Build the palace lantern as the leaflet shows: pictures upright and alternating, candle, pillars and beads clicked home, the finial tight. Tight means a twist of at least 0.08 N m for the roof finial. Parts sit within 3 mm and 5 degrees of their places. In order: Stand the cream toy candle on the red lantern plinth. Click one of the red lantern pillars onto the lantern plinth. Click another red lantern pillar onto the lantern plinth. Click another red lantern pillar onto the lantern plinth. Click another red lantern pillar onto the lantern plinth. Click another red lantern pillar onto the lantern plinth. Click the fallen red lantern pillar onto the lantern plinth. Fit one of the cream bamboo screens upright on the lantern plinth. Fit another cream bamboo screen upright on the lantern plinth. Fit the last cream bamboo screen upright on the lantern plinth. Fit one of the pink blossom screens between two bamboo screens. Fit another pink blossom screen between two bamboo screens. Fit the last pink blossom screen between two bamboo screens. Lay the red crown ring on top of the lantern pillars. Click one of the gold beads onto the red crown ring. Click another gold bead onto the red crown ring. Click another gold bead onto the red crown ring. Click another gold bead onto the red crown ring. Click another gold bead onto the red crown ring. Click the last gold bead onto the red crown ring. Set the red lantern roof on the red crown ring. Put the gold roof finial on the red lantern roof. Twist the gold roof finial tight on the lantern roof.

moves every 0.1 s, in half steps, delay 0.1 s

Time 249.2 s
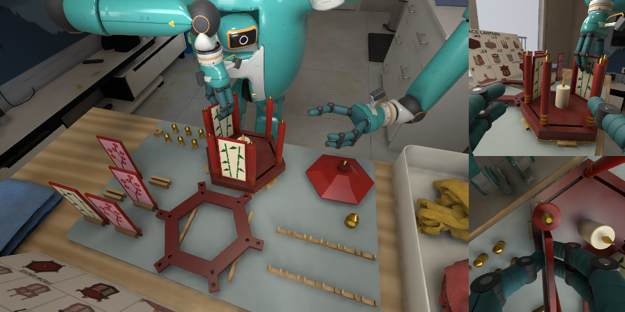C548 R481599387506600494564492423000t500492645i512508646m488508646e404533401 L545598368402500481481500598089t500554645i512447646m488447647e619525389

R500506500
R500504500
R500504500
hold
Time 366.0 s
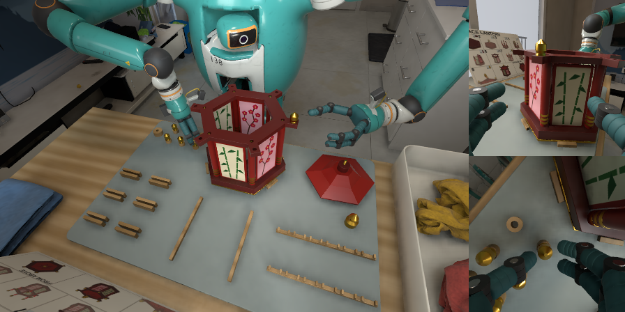C548 R456621388516598494543488410022t500480645i512520646m488519647e380543420 L545598368402500481481500598089t500554645i512447646m488447647e619525389

R498514504
R500516502
R502516500
R500514500
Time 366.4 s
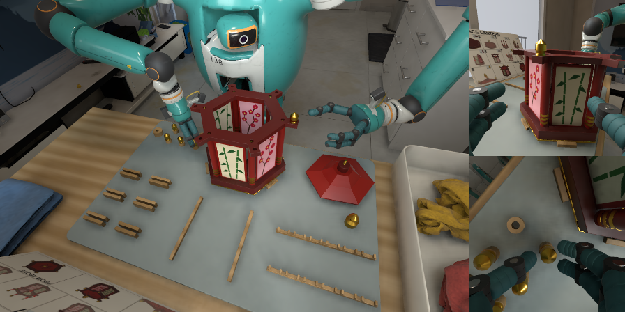C548 R456624389516598495543488410022t500480645i512520646m488519647e380545420 L545598368402500481481500598089t500554645i512447646m488447647e619525389

R500510500
R500506500
hold
hold
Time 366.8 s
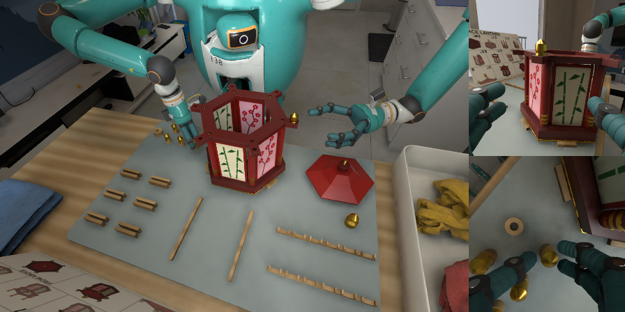C548 R456626389516598494543488410022t500480645i512520646m488519647e380546420 L545598368402500481481500598089t500554645i512447646m488447647e619525389

hold
Rt500504500i500495500m500495500
hold
Rt500504500i500495500m500495500
Rt500504500i500495500m500495500
Rt500504500i500495500m500495500
Rt500499500i500498500m500495500
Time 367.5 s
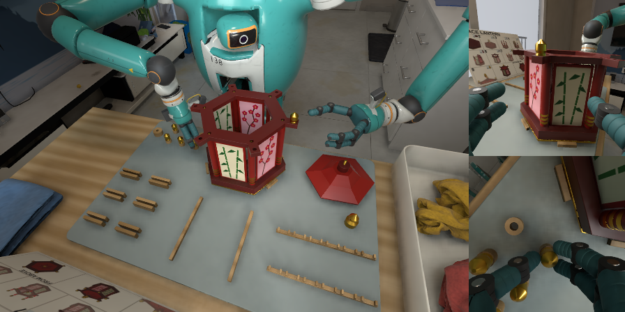C548 R456626389516598494543488410011t500485646i512514647m488513647e380546420 L545598368402500481481500598089t500554645i512447646m488447647e619525389

Rt500505498i500496498m500496498
Rt500512495i500491496m500492496
Rt500518492i500488495m500489495
Rm500489495
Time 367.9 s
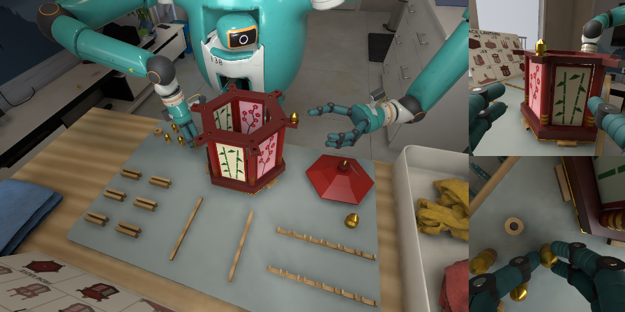C548 R456626389516598494543488410008t500486645i512512646m488511646e380546420 L545598368402500481481500598089t500554645i512447646m488447647e619525389

Ri500488495m500488495
hold
hold
R500496500
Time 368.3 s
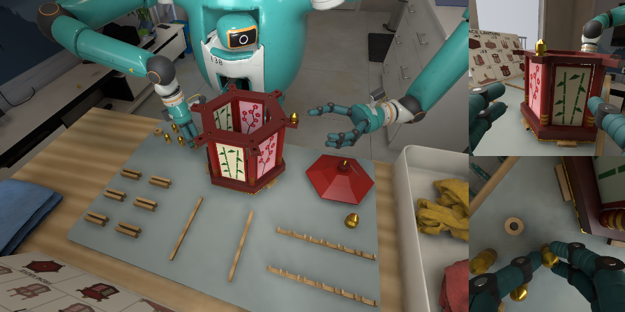C548 R456626389516598494543488410006t500488645i512511646m488511646e380547420 L545598368402500481481500598089t500554645i512447646m488447647e619525389

R500490500e500486498
R498480502
R494470504
R484456510
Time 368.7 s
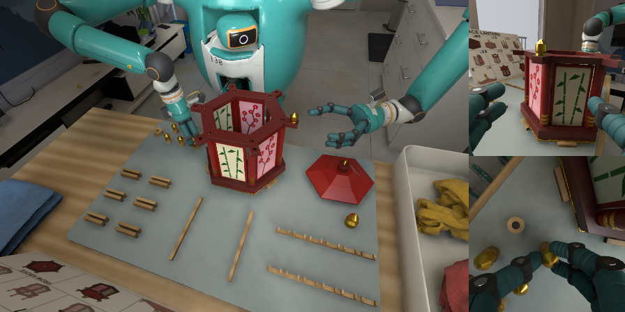C548 R455622389516598494543488410006t500488645i512511646m488511646e379543420 L545598368402500481481500598089t500554645i512447646m488447647e619525389

R468436520
R462418526
R468408522
R480402514
